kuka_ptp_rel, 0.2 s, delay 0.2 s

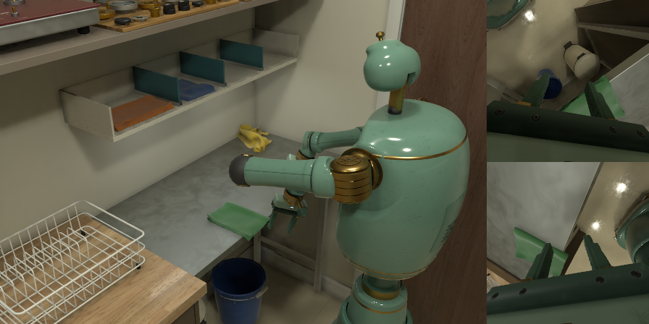R joints 47 41 -63 113 72 -87 -35, 449 -126 948, 32 27 -91, -76 -50 -42, 52. L joints 85 11 -119 108 87 -95 89, 363 60 905, 24 19 -95, 70 64 31, 60. Torso joints 419. Base. Camera -387 1228 1919, 54 -69 -48, -79 -61 -1

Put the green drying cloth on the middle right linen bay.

R: PTP_REL {A1 -4.29, A2 -0.80, A3 -0.22, A4 2.58, A5 -10.29, A6 1.82, A7 5.27}
L: PTP_REL {A1 -0.38, A2 0.77, A3 -3.17, A4 2.52, A5 -7.37, A6 -1.97, A7 1.15}
L: GRIP(59.5)
